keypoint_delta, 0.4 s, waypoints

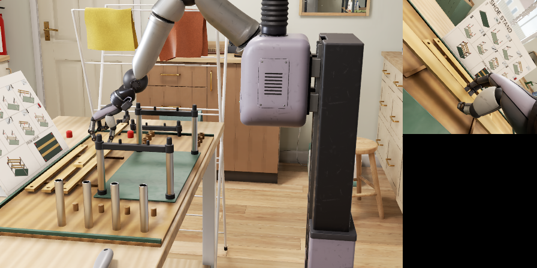R -282 451 1523, -1 100 0, -99 -1 16, 22, tips 13 22 104, 20 57 105, 6 57 105, -8 34 52. Base. Camera 556, 0 27 96, 100 0 0

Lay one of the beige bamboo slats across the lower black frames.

R500418500486500502515501497t501510498i499495499m499496499r500500497 B500500500
